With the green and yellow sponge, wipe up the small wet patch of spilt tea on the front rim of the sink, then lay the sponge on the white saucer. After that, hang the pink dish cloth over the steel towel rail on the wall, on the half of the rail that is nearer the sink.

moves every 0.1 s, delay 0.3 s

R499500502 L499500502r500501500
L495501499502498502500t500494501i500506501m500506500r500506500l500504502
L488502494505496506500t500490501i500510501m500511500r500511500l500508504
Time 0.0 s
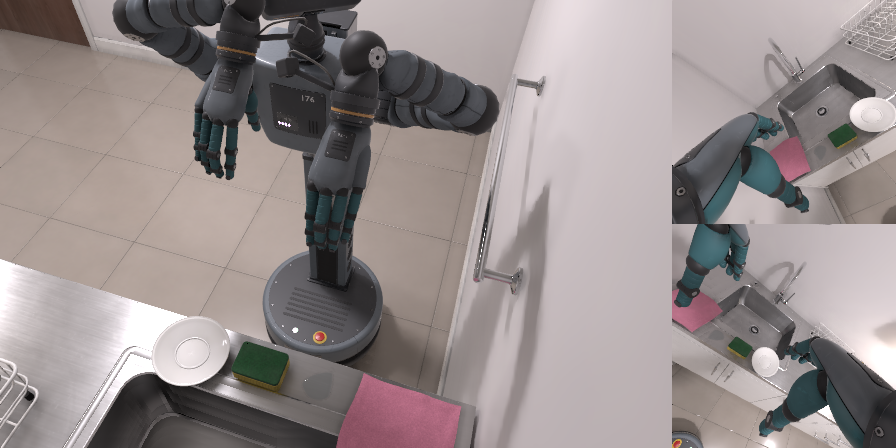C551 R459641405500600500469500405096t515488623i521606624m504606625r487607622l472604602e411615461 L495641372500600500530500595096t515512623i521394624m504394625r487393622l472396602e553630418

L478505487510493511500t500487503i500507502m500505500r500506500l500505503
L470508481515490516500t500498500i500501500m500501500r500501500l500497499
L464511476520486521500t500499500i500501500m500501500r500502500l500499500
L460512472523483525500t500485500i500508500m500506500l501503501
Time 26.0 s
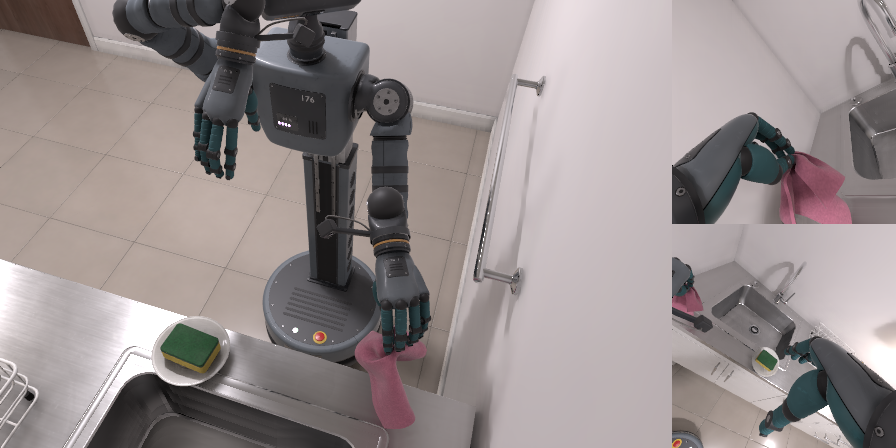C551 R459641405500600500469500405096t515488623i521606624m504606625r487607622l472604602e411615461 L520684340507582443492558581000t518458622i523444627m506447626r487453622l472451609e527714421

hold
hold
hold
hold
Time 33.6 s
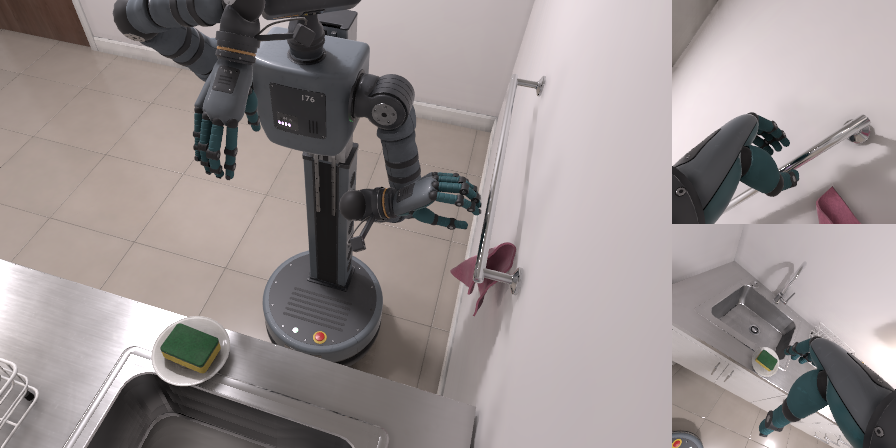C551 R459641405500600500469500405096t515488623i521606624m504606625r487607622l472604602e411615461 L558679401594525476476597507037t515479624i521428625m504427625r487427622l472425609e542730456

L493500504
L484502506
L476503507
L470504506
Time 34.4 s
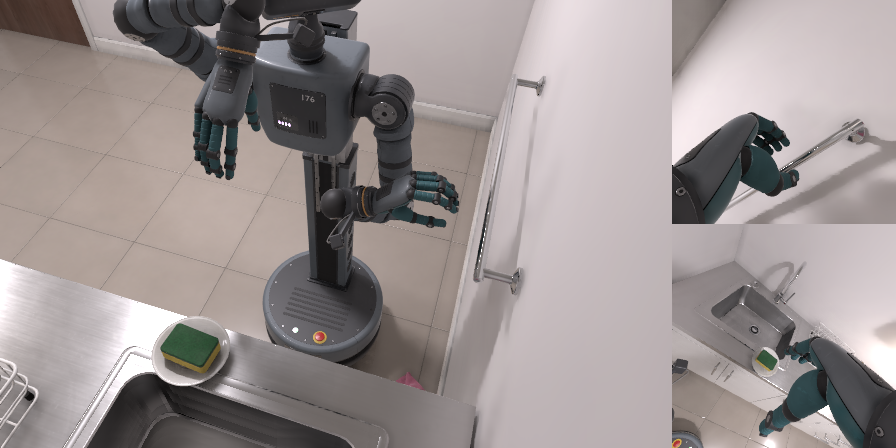C551 R459641405500600500469500405096t515488623i521606624m504606625r487607622l472604602e411615461 L544681403594525476476597507037t515479624i521428625m504427625r487427622l472425609e531732455

L486502500
hold
hold
hold
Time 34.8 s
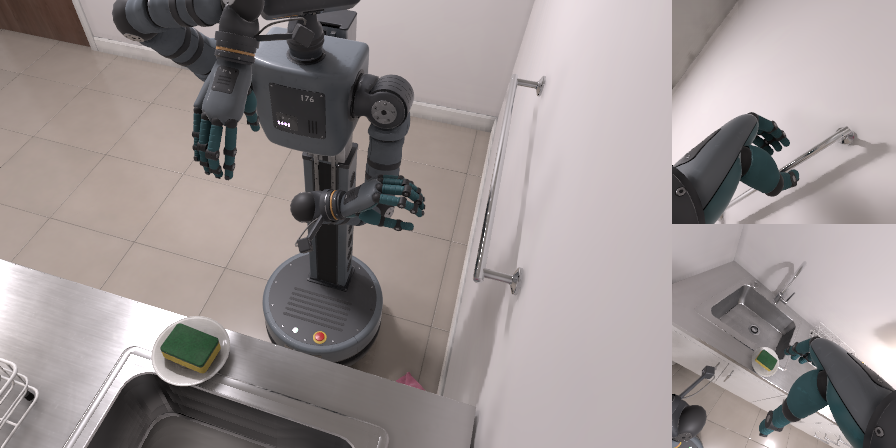C551 R459641405500600500469500405096t515488623i521606624m504606625r487607622l472604602e411615461 L532682403594525476476597507037t515479624i521428625m504427625r487427622l472425609e522732454

hold
hold
L501501501
hold
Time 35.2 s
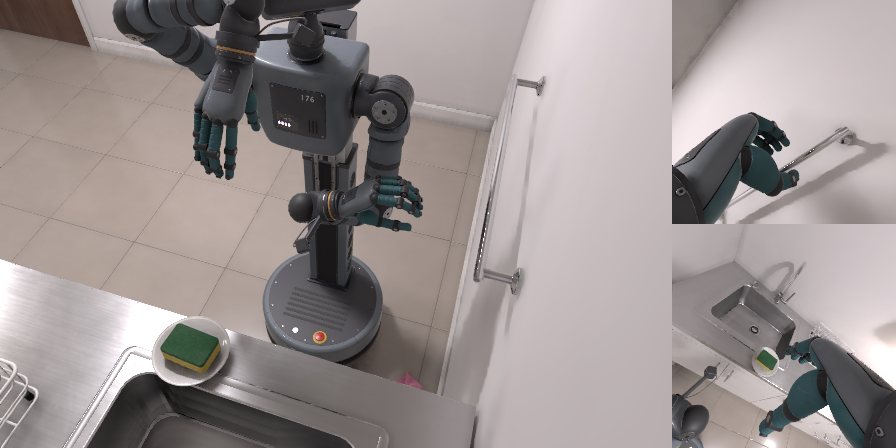C551 R459641405500600500469500405096t515488623i521606624m504606625r487607622l472604602e411615461 L532682403594525476476597507037t515479624i521428625m504427625r487427622l472425609e522732454

hold
hold
L500500501
R500502501 L500502501
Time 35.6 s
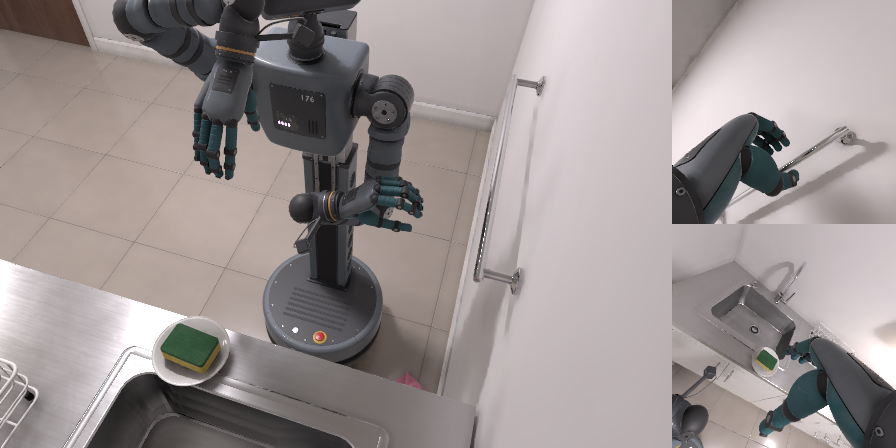C551 R459641405500600500469500405096t515488623i521606624m504606625r487607622l472604602e411615461 L532683403594525476476597507037t515479624i521428625m504427625r487427622l472425609e522732454

R500505502e500506499 L500505501e501505497
R500509502e500511499 L500509501e500509496
R500512501e501514500 L500511501e499513497
R500515501e500516499 L500514501e499515498
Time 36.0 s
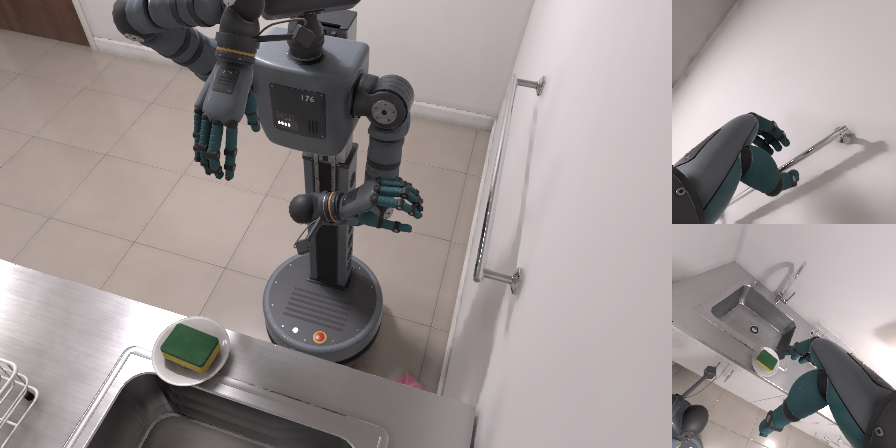C551 R459642405500600500469500405096t515488623i521606624m504606625r487607622l472604602e411615461 L532683402594525476476597507037t515479624i521428625m504427625r487427622l472425609e522732454

R500517502e500519499 L500517502e499518499
R500520502e500521499 L500521502e499520499
R500523501e499522499 L500523501e500521500
R500526501e498523498 L500526501e501521501
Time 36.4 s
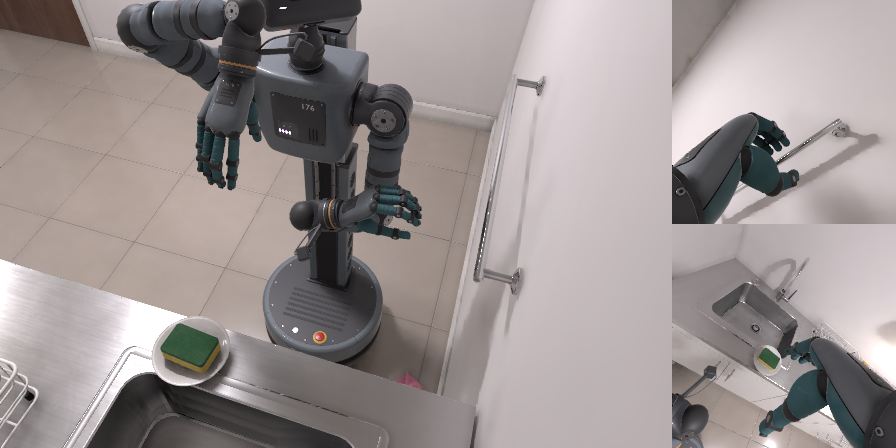C551 R459648405500600500469500405096t515488623i521606624m504606625r487607622l472604602e411621461 L532689402594525476476597507037t515479624i521428625m504427625r487427622l472425609e523737453

R500524501e499522499 L501524501e501521501
R500522501e499522499 L500522501e500521500
R500520502e500521499 L500520501e499520499
R500519502e500521499 L500520501e499520498
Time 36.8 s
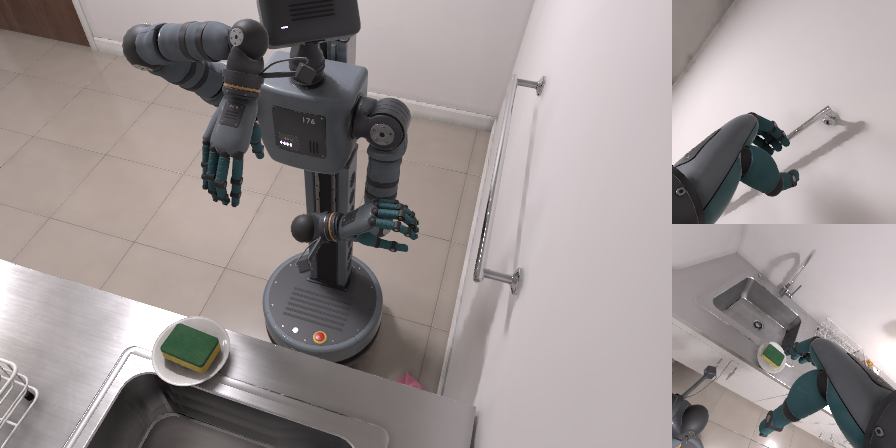C551 R459659405500600500469500405096t515488623i521606624m504606625r487607622l472604602e410630460 L532700402594525476476597507037t515479624i521428625m504427625r487427622l472425609e523747454

R500519501e500521499 L500519501e499520498
R500520501e500521499 L500520501e499520499
R500520501e500521499 L500519502e498520499
R500520501e500521499 L500520502e499520499
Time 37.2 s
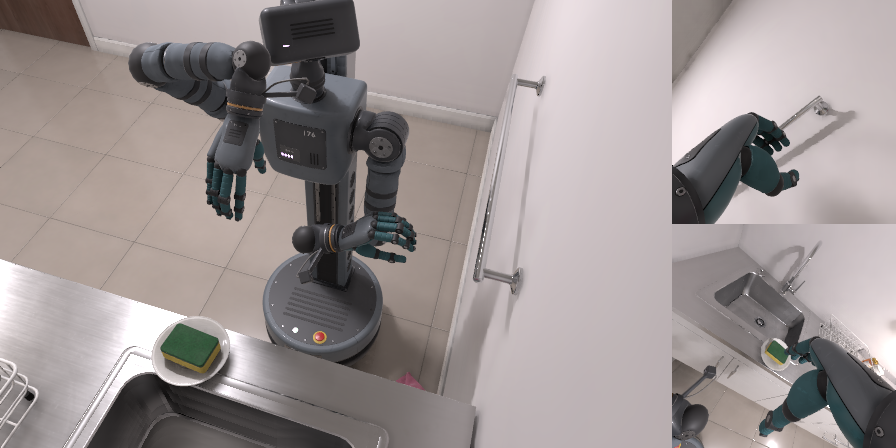C551 R459669405500600500469500405096t515488623i521606624m504606625r487607622l472604602e410641460 L532711402594525476476597507037t515479624i521428625m504427625r487427622l472425609e523758454

R500520502e500521499 L500519501e499520498
R500521502e500521499 L500521501e499520499
R500520501e500521499 L500520501e499520499
R500519501e500520499 L500519501e499520498
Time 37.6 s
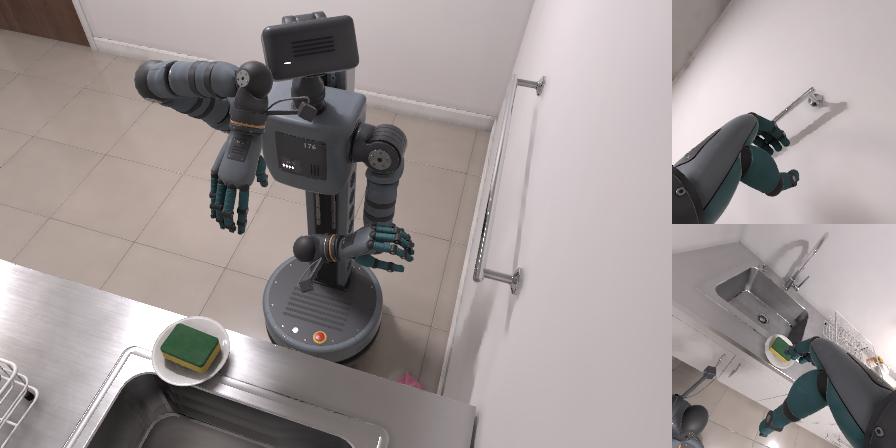C551 R459678405500600500469500405096t515488623i521606624m504606625r487607622l472604602e410651460 L532720403594525476476597507037t515479624i521428625m504427625r487427622l472425609e523767454

R500519501e500520499 L500519501e499520498
R500521501e500521499 L500521501e499520499
R500520501e500521499 L500521501e499520499
R500519501e500521499 L500520501e499520499
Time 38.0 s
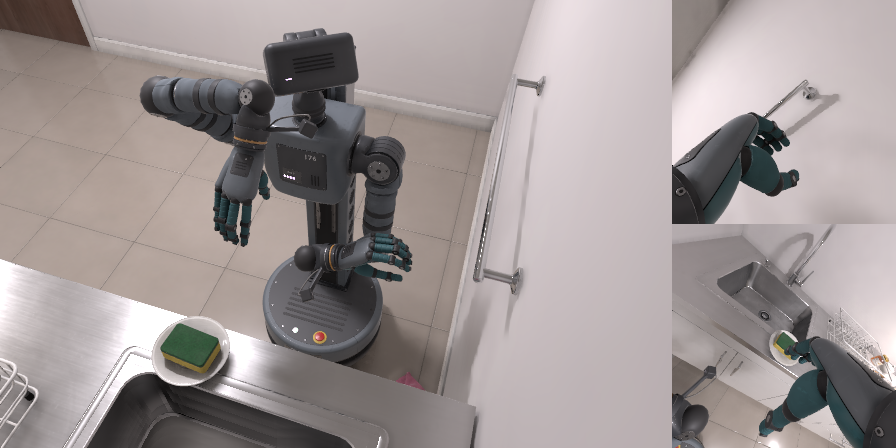C551 R459687405500600500469500405096t515488623i521606624m504606625r487607622l472604602e410660460 L532729402594525476476597507037t515479624i521428625m504427625r487427622l472425609e523776454

R500519502e500521499 L500519501e499520499
R500521502e500521499 L500520501e499520499
R500521501e500521500 L500520501e499520499
R500519501e500521500 L500519501e499520499
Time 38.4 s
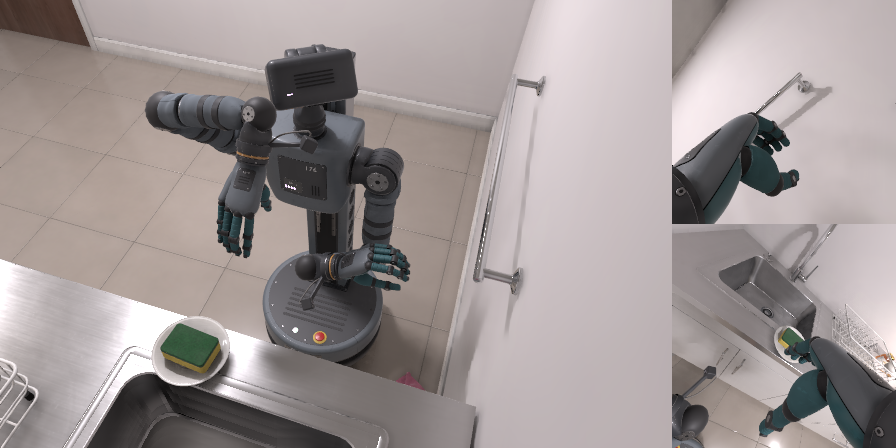C551 R459696405500600500469500405096t515488623i521606624m504606625r487607622l472604602e410669460 L532738402594525476476597507037t515479624i521428625m504427625r487427622l472425609e523785454

R500520501e500521499 L501520501e499520499
R500520501e500521499 L501520501e499520499
R500520501e500521499 L500520501e499520499
R500520501e500521499 L500520501e499520499
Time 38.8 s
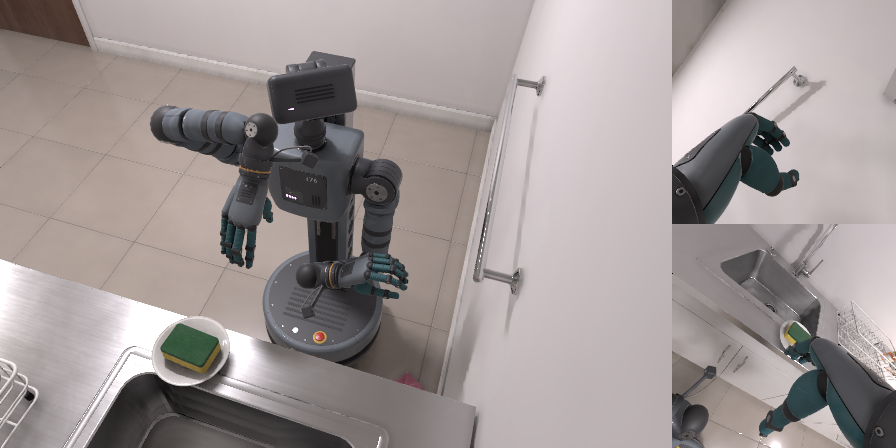C551 R459705405500600500469500405096t515488623i521606624m504606625r487607622l472604602e410678460 L532747402594525476476597507037t515479624i521428625m504427625r487427622l472425609e523794454

R500521501e500521499 L500521501e499520499
R500521501e500521499 L500521501e499520499
R500520501e500521499 L500520501e499520499
R500519501e500521499 L500519501e499520498
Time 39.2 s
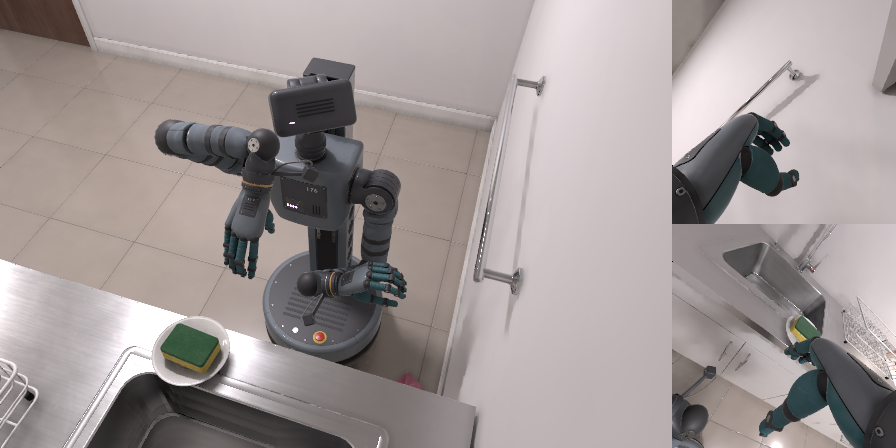C551 R459713405500600500469500405096t515488623i521606624m504606625r487607622l472604602e410684460 L532755402594525476476597507037t515479624i521428625m504427625r487427622l472425609e523801454

R500519501e500521499 L500519501e499520498
R500520501e500521499 L500520501e499520499
R500521501e500521499 L500521501e499520499
R500520501e500521500 L500520501e499520499
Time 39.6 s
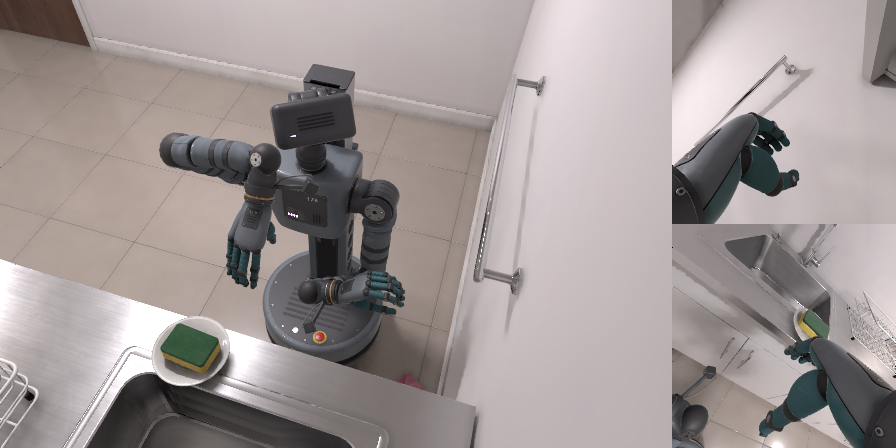C551 R459722405500600500469500405096t515488623i521606624m504606625r487607622l472604602e410694460 L532764402594525476476597507037t515479624i521428625m504427625r487427622l472425609e523810454

R500520501e500521500 L500520501e499520499
R500520502e500521499 L500520501e499520499
R500518502e500520499 L500518501e498520498
R500515501e502519500 L500516501e497520497
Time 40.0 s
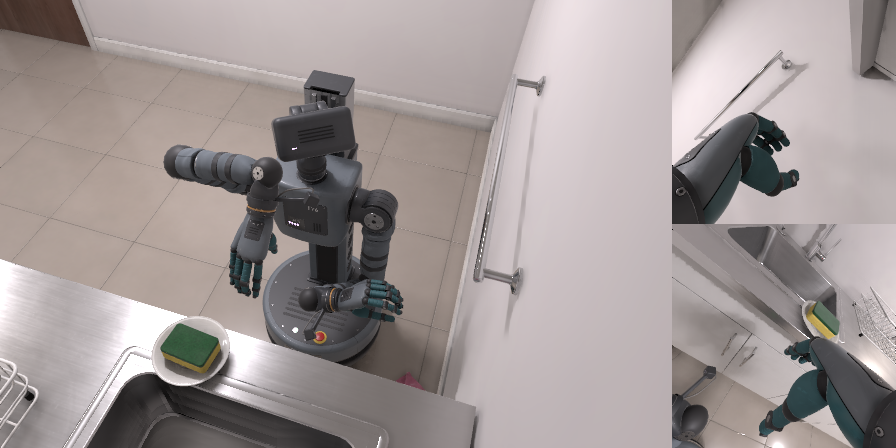C551 R459732405500600500469500405096t515488623i521606624m504606625r487607622l472604602e410705460 L532774403594525476476597507037t515479624i521428625m504427625r487427622l472425609e523822454

R501512501e502517500 L500512501e497517496
R500510501e501512499 L500509501e498511497
R500506501e500507499 L500506501e499506499
R500503501
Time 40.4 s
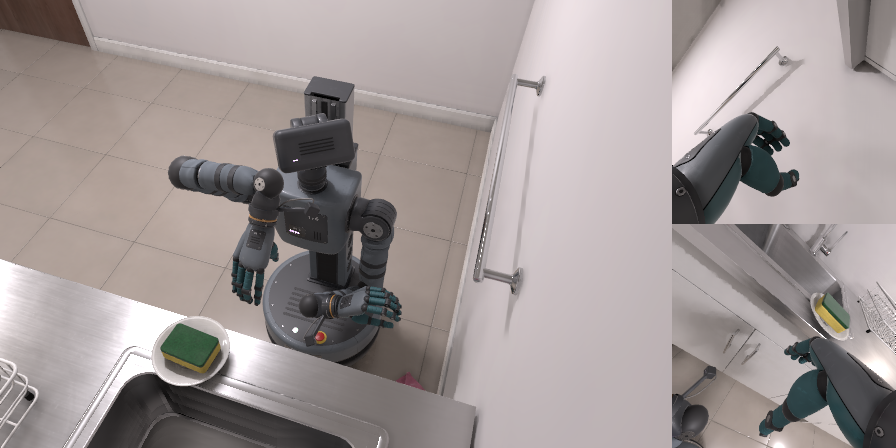C551 R459739405500600500469500405096t515488623i521606624m504606625r487607622l472604602e411711461 L532781403594525476476597507037t515479624i521428625m504427625r487427622l472425609e523828454

hold
hold
hold
L501511500502502504500t500504500i500496500m500496500r500496500l500496500
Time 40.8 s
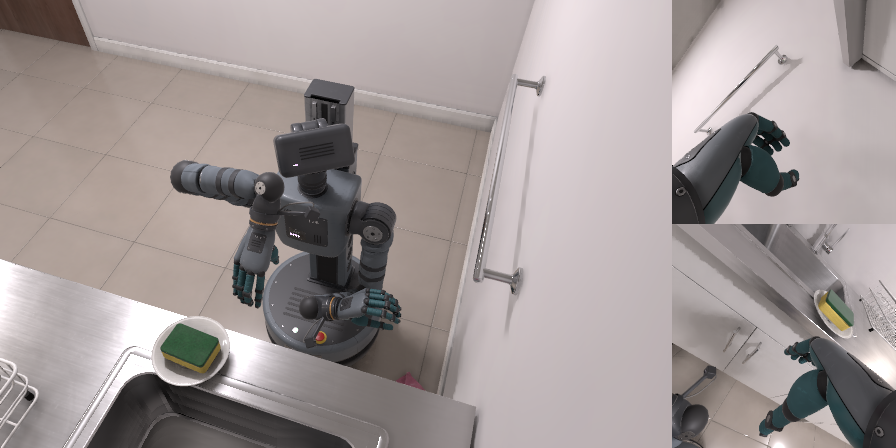C551 R459741405500600500469500405096t515488623i521606624m504606625r487607622l472604602e411715461 L532782403594525476476597507037t515479624i521428625m504427625r487427622l472425609e522832453

L503523500504504508500
L504532500504506512500t500503500
L504538500505507514500
L504540500506507515500
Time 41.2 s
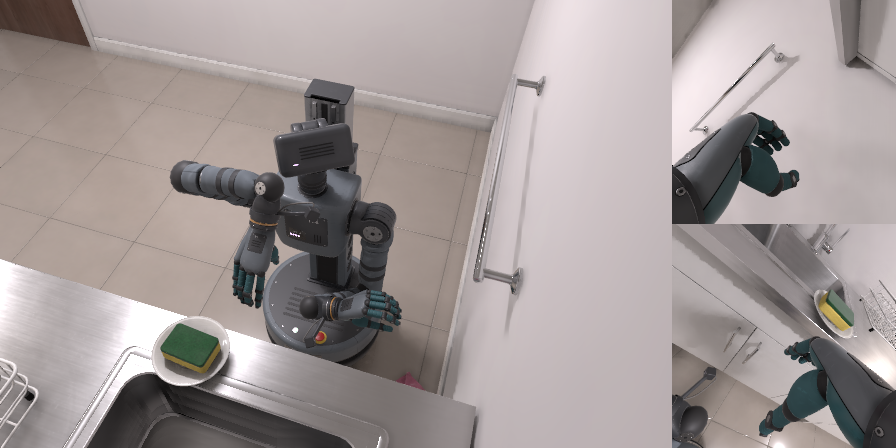C551 R459741405500600500469500405096t515488623i521606624m504606625r487607622l472604602e411715461 L533788402591531474471595511042t515482625i521425626m504424625r487424622l472422609e523832456

L505541500506507515500
L506542501506507515500
L507544502506507514500e517499522
L507546504507507514500e519498523
